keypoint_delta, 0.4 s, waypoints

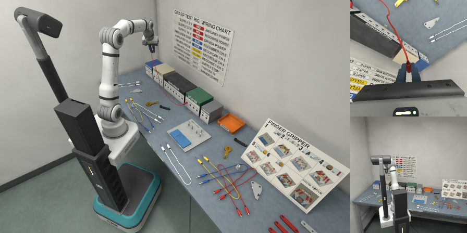R -166 627 1408, 7 94 33, -98 1 19, 12. Base. Camera 1015, 0 68 73, 100 -1 0

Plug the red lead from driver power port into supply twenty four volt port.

R480641553512500487541500495 B500500500
